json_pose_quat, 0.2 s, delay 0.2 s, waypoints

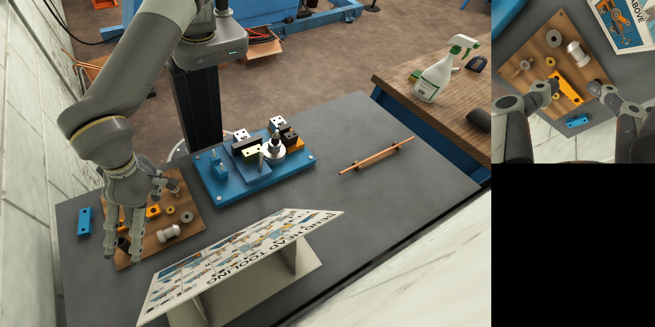R 617 -358 162, 0 0 -100, 77 -64 0, 41, tips 0 -33 176, 30 124 157, 0 31 178, -30 125 157. Base. Camera 967 -287 729, -51 29 -81, 47 88 2
{"arm": {"position": [0.617, -0.358, 0.162], "rotation": [0.002, -0.907, -0.422, 0.000], "gripper": 0.041, "thumb": [0.000, -0.033, 0.176], "index": [0.030, 0.124, 0.157], "middle": [0.000, 0.031, 0.178], "ring": [-0.030, 0.125, 0.157]}, "base": [0.000, 0.000, 0.000]}

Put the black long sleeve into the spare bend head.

{"arm": {"position": [0.634, -0.445, 0.155], "rotation": [-0.003, -0.908, -0.420, -0.004], "index": [0.030, 0.123, 0.157], "ring": [-0.030, 0.124, 0.157]}, "base": [0.000, 0.000, 0.001]}
